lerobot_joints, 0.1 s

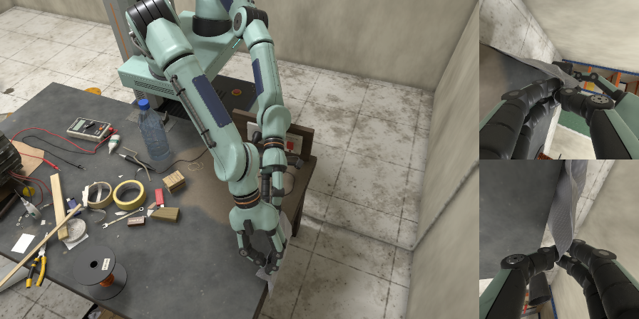R joints 37 41 -2 76 -36 27 -38, 657 -724 505, 38 -29 -88, 91 25 32, 0, tips 0 -5 176, 15 4 177, -15 4 178. L joints -43 100 9 34 88 12 67, 621 -580 503, 34 -87 -37, 33 -26 91, 0, tips 0 0 174, 15 -6 178, -15 -7 179. Torso joints 136. Camera 776 -1068 1305, -30 59 -75, 91 41 -4
{"right_j1.pos": 37.5, "right_j2.pos": 41.4, "right_j3.pos": -1.7, "right_j4.pos": 75.8, "right_j5.pos": -36.0, "right_j6.pos": 27.1, "right_j7.pos": -38.3, "right_grip.pos": 0, "right_thumb_x.pos": 0.0, "right_thumb_y.pos": -5.2, "right_thumb_z.pos": 175.8, "right_index_x.pos": 15.2, "right_index_y.pos": 4.5, "right_index_z.pos": 177.3, "right_middle_x.pos": -15.2, "right_middle_y.pos": 3.7, "right_middle_z.pos": 178.4, "left_j1.pos": -43.2, "left_j2.pos": 99.9, "left_j3.pos": 9.0, "left_j4.pos": 34.1, "left_j5.pos": 88.1, "left_j6.pos": 12.5, "left_j7.pos": 67.2, "left_grip.pos": 0, "left_thumb_x.pos": 0.0, "left_thumb_y.pos": -0.3, "left_thumb_z.pos": 174.2, "left_index_x.pos": 15.2, "left_index_y.pos": -6.3, "left_index_z.pos": 178.5, "left_middle_x.pos": -15.2, "left_middle_y.pos": -7.2, "left_middle_z.pos": 179.4, "t1.pos": 136.2}

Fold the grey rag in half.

{"right_j1.pos": 46.1, "right_j2.pos": 39.3, "right_j3.pos": 4.6, "right_j4.pos": 83.3, "right_j5.pos": -31.1, "right_j6.pos": 14.9, "right_j7.pos": -39.0, "right_grip.pos": 0, "right_thumb_x.pos": 0.0, "right_thumb_y.pos": 22.7, "right_thumb_z.pos": 158.4, "right_index_x.pos": 15.2, "right_index_y.pos": -17.4, "right_index_z.pos": 165.5, "right_middle_x.pos": -15.2, "right_middle_y.pos": -19.9, "right_middle_z.pos": 165.0, "left_j1.pos": -43.8, "left_j2.pos": 99.7, "left_j3.pos": 11.0, "left_j4.pos": 36.7, "left_j5.pos": 90.7, "left_j6.pos": 10.2, "left_j7.pos": 62.1, "left_grip.pos": 0, "left_thumb_x.pos": 0.0, "left_thumb_y.pos": -24.8, "left_thumb_z.pos": 158.5, "left_index_x.pos": 15.2, "left_index_y.pos": 17.1, "left_index_z.pos": 165.9, "left_middle_x.pos": -15.2, "left_middle_y.pos": 18.6, "left_middle_z.pos": 165.3, "t1.pos": 136.1}
